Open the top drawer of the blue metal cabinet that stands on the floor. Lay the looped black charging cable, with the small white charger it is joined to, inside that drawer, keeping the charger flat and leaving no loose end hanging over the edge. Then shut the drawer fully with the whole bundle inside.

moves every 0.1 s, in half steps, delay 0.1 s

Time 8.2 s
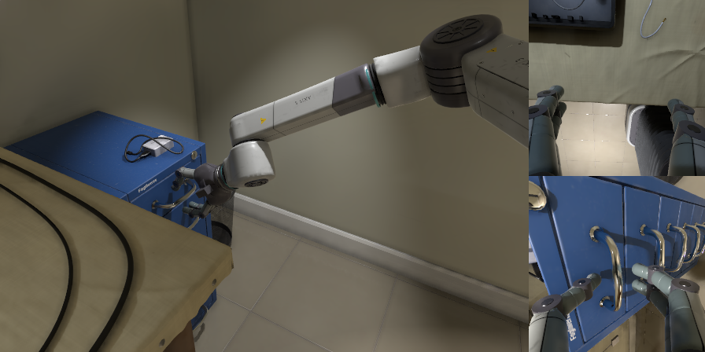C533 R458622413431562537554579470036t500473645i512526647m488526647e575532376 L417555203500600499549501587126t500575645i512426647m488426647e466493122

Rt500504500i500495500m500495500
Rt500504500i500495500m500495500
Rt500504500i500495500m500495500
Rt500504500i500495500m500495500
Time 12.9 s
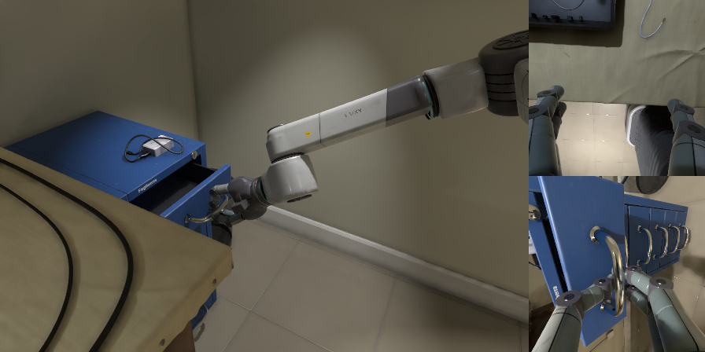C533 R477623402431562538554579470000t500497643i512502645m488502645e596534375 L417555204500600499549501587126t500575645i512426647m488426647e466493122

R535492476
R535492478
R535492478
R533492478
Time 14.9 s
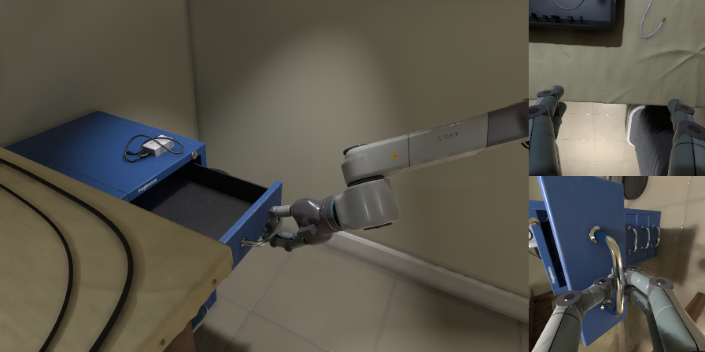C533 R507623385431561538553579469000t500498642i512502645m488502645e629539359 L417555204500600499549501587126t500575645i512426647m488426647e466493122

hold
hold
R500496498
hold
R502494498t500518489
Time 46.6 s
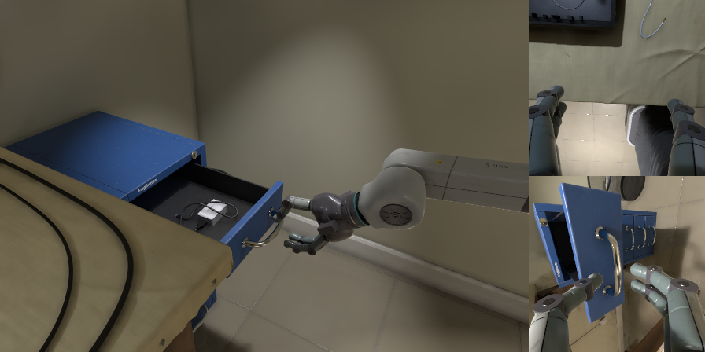C533 R515618381431562537554578469035t500473645i512525646m488525646e645565334 L417555203500600499549501587126t500575645i512426647m488426647e466492122

R483514508
R485512506
R489508505
R492504503
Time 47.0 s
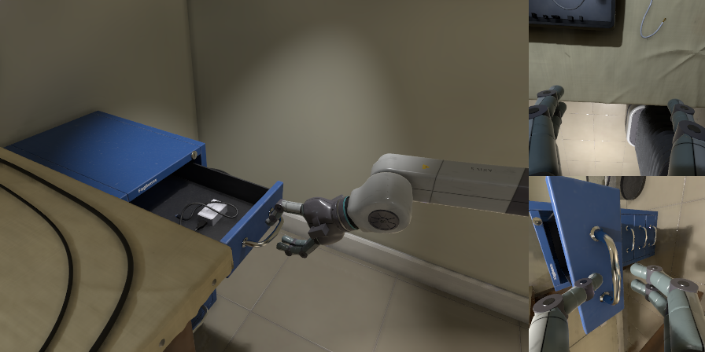C533 R511621383431562537554578469035t500473645i512525646m488525646e642568337 L417555203500600499549501587126t500575645i512426647m488426647e466492122

R496504501502498500500
hold
R502498500500500500500
hold
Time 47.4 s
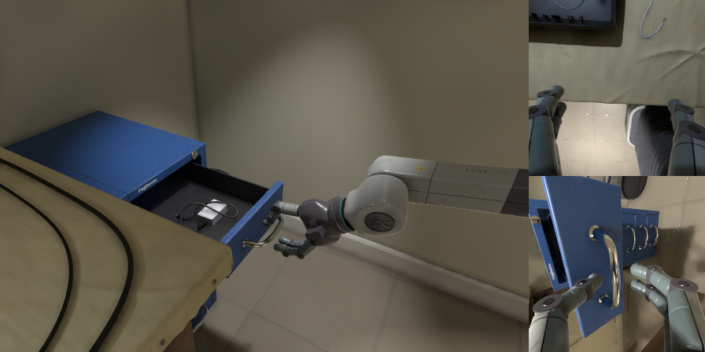C533 R510622384431562537554579471035t500473645i512525646m488525646e641568338 L417555203500600499549501587126t500575645i512426647m488426647e466492122

hold
Rt500504500i500496500m500495500
hold
Ri500496500
Rt500504500i500496500m500495500
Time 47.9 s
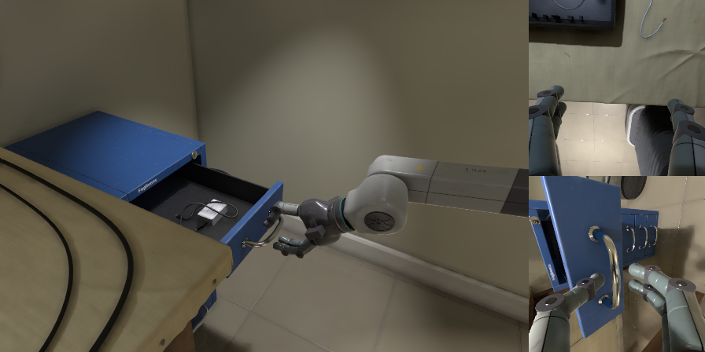C533 R510622384431562537554579470028t500476645i512522646m488522646e641568338 L417555203500600499549501587126t500575645i512426647m488426647e466492122

Rt500504500i500496500m500495500
Ri500496500
Rt500504500i500496500m500495500
Rt500504500i500496500m500495500
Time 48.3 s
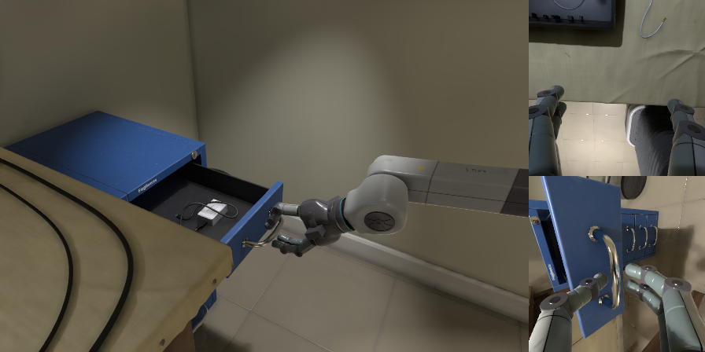C533 R510622384431562537554579470020t500480645i512518646m488517646e641568338 L417555203500600499549501587126t500575645i512426647m488426647e466492122

Ri500496500m500495500
Rt500504500i500496500m500495500
Rt500504500i500496500m500495500
Ri500496500m500495500
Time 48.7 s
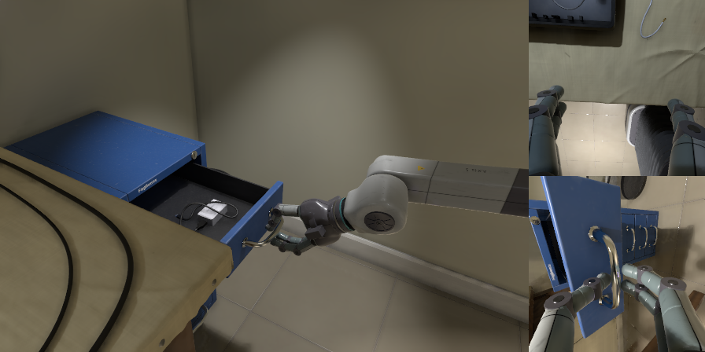C533 R510622384431562537554579470011t500485645i512514646m488511647e641568338 L417555203500600499549501587126t500575645i512426647m488426647e466492122

Rt500501500i500496500m500495500
Rt500499500i500496500m500500499
Ri500496500m500500499
Rt500499500i500495500
Rt500504499i500498499m500496499
Rt500512495i500492496m500489496
Rt500519491i500487493m500484493
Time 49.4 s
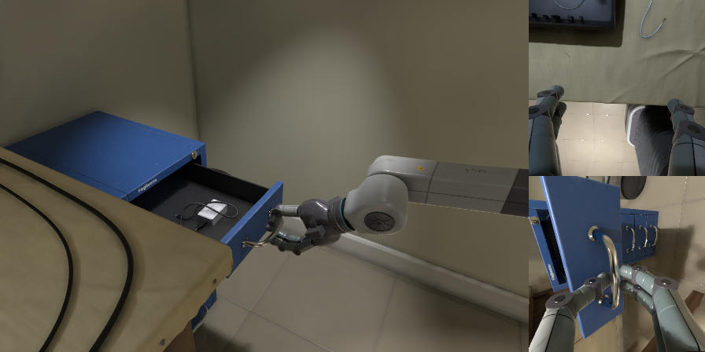C533 R510622384431562537554579470007t500486645i512509647m488510647e641568338 L417555203500600499549501587126t500575645i512426647m488426647e466492122

Rt500520490i500485492m500483492
Ri500485493
Rt500518491
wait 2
R500494500
R496494501
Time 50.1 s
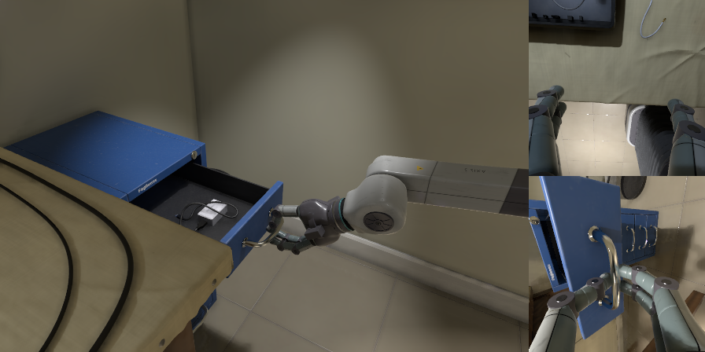C533 R510622384431562537554579470003t500488644i512508646m488508646e640568338 L417555203500600499549501587126t500575645i512426647m488426647e466492122

R489494505
R483494508
R478492511t500513493m500486493
R474490513t500509496i500489495m500487495
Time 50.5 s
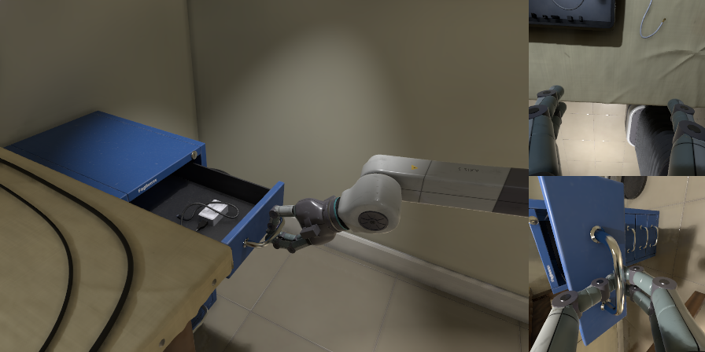C533 R507623385431562537554579470000t500498640i512503644m488503644e637569341 L417555204500600499549501587126t500575645i512426647m488426647e466492122

R470492516m500488495
R502496498
Rt500509495i500488495m500487494
Rt500510495m500487494
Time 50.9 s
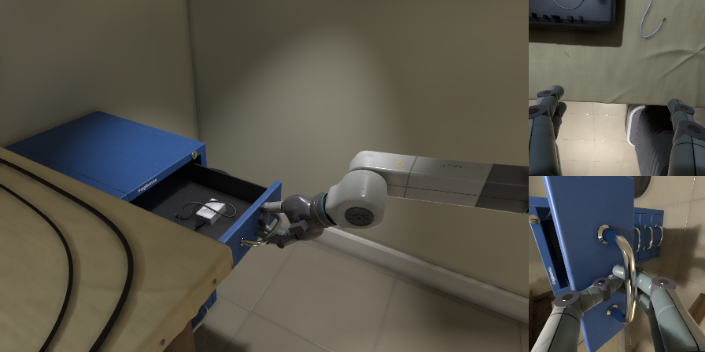C533 R504623387431562537554579470000t500498641i512503644m488503645e635570343 L417555204500600499549501587126t500575645i512426647m488426647e466492122

Rm500487494 L502496498
Ri500488494
R500494498
R498496500t500504498i500493497m500492497
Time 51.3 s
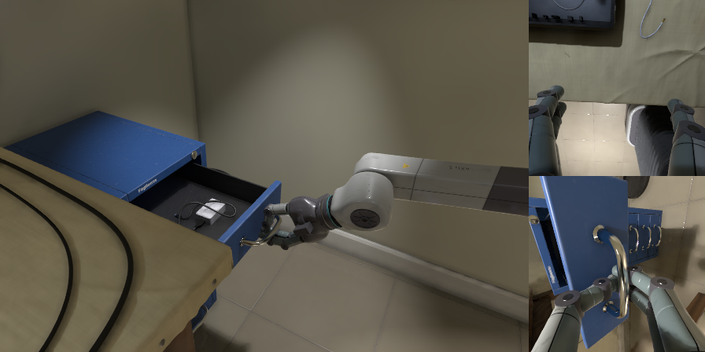C533 R505623386431562537554579470000t500498641i512502645m488502645e636570342 L417555204500600499549501587126t500575645i512426647m488426647e466492122

R496498503t500498501i500498500m500497499
R491500507t500493503i500502501m500501501
R485502510
R478502511
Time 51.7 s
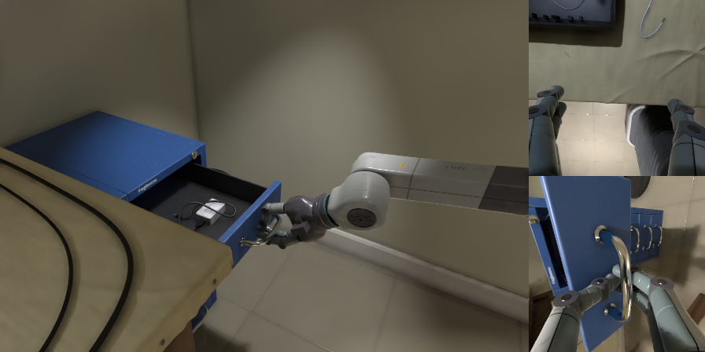C533 R504623387431562537554579470000t500494643i512503646m488503646e635570343 L417555203500600499549501587126t500575645i512426647m488426647e466492122

R474502515t500497501
R472502516t500505498i500494497m500493497
R469500518t500512494i500488494m500487493
R471498518t500514493i500486493m500486492
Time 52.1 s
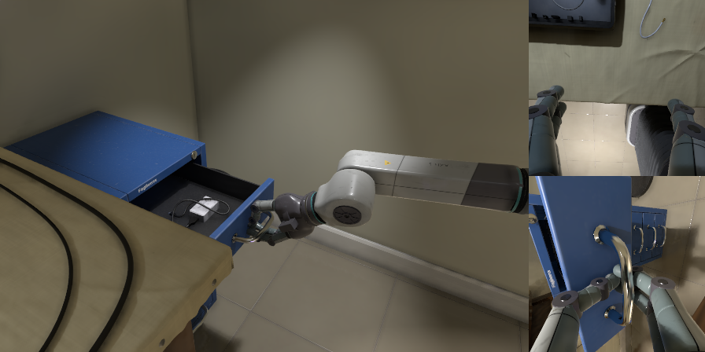C533 R498624390431562537554579470000t500496642i512503645m488502646e630571347 L417555203500600499549501587126t500575645i512426647m488426647e466492122

R471496518m500487493
R469496518t500508497i500491496m500490495
R469496518t500504499i500495498m500493497
R469496518t500500501i500498499m500497498
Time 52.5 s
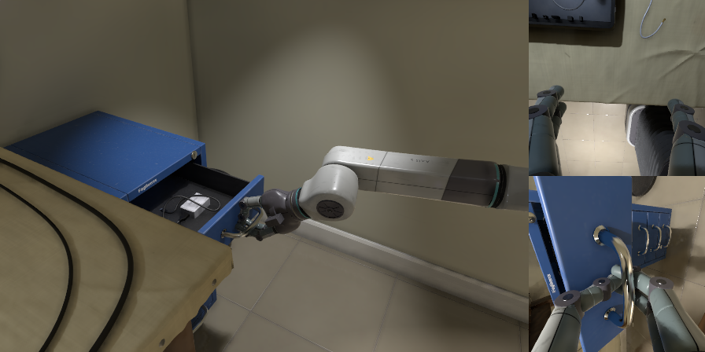C533 R492624394431562537554579470000t500498642i512502645m488501645e624573351 L417555203500600499549501587126t500575645i512426647m488426647e466492122

R470496516t500497502i500499500m500499500
R470496516t500498501i500498499m500498499
R470496516t500499501i500497499m500496499
R469496518t500501500i500495498m500495498
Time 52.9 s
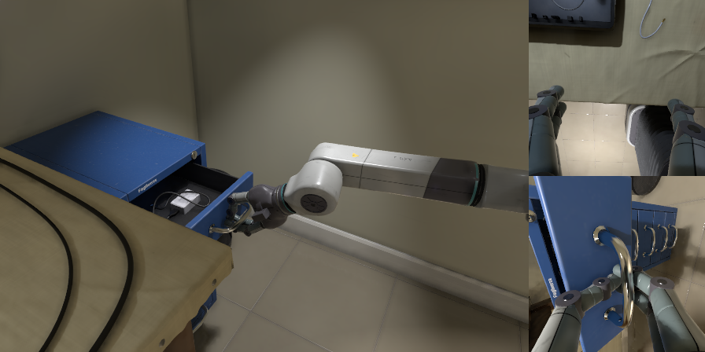C533 R486624398431562537554579470000t500497642i512503646m488503646e618575354 L417555204500600499549501587126t500575645i512426647m488426647e466492122

R469496518m500494498
R470496516t500502499i500494497m500494497
R470496516t500503499i500493497m500493497
R470496516t500501500i500496498m500496498
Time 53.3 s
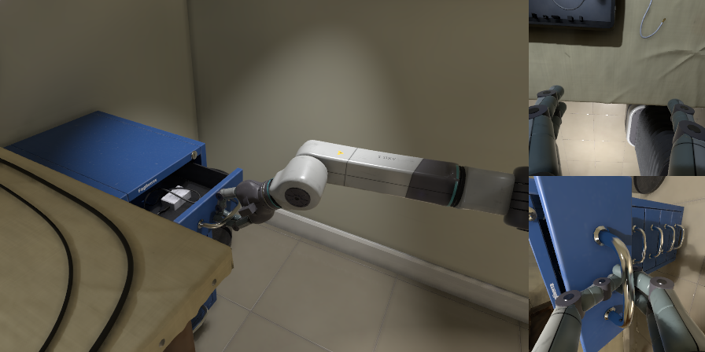C533 R479624401431562537554579470000t500498642i512503646m488502646e612578355 L417555203500600499549501587126t500575645i512426647m488426647e466492122

R469498518t500498501i500497499
R469498518t500499501m500497498
R469496518i500496499m500496498
R468496516t500501500i500495498
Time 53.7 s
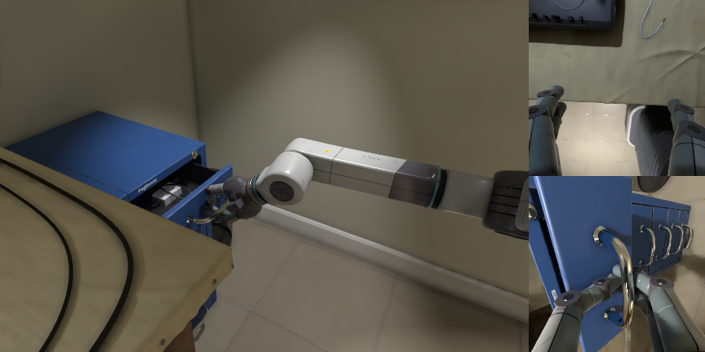C533 R473624405431562537554579470000t500497642i512503646m488503646e605581356 L417555203500600499549501587126t500575645i512426647m488426647e466492122

R468498516t500502500m500495498
R470498516t500502499i500494497m500494497
R470498516t500503499i500493497m500493497
R470498516t500504498m500493496
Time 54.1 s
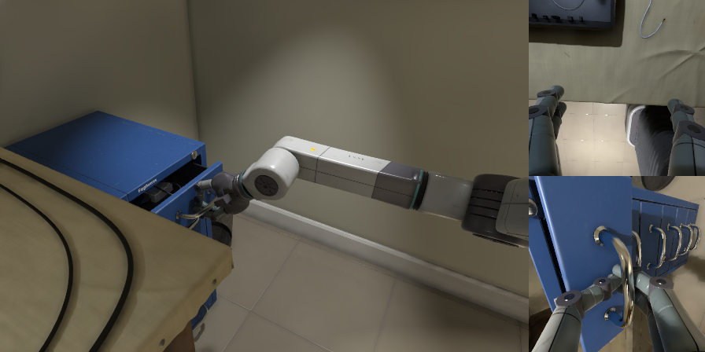C533 R467624408431562537554579470000t500498642i512503646m488503646e598583357 L417555204500600499549501587126t500575645i512426647m488426647e466492122

R467498518t500504498i500492496m500492496
R470498516t500502499i500494497m500494497
R474496513t500498501i500497499m500496499
R481496510
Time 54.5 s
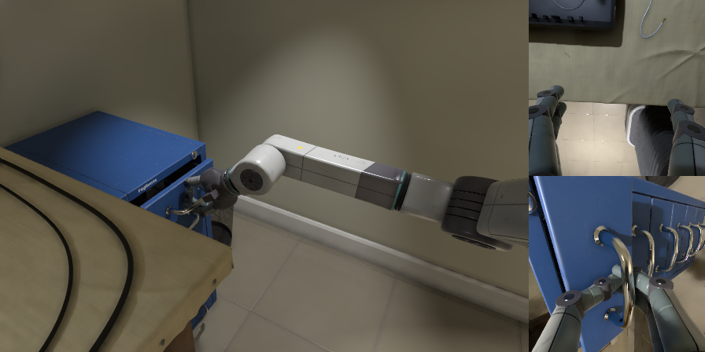C533 R460624412431562537554579470000t500498642i512502646m488502646e590585357 L417555203500600499549501587126t500575645i512426647m488426647e466492122

R487496506t500499501m500497499
R494496503t500501500i500496498m500496498
Ri500495498
Rt500502499i500494497m500495497
